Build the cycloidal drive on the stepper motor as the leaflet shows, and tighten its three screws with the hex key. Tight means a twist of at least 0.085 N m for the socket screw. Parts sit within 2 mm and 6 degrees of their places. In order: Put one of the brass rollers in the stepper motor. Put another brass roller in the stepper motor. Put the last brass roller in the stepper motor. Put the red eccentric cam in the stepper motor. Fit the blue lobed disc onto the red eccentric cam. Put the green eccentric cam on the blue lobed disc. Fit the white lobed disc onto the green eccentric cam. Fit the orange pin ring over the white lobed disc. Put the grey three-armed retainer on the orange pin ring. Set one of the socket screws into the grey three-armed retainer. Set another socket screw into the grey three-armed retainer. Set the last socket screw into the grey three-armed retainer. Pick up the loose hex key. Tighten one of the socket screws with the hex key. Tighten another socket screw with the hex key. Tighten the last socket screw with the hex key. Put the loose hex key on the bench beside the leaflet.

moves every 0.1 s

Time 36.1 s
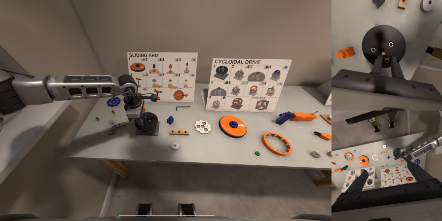C548 R499480303500600500400500500110e547460262 L464611328506600500496501400024e400536293 E500549

hold
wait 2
L500494500
L500487500
L500482500500499501500
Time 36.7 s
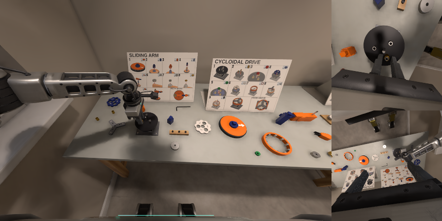C548 R499480303500600500400500500110e547460262 L464608328506600500496501400024e400535293 E500549

L497481501499498502503
L482486505499496503500
L464495509498494504500
L451504512498493505500
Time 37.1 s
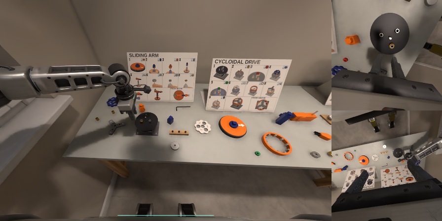C548 R499480303500600500400500500110e547460262 L454603330501600499503499400027e396532291 E500549

L444510514499493506503e481497486
L442513514499493506500e484499487
Re500500500 L442513514499493506500e487501489
L441514514499494507500
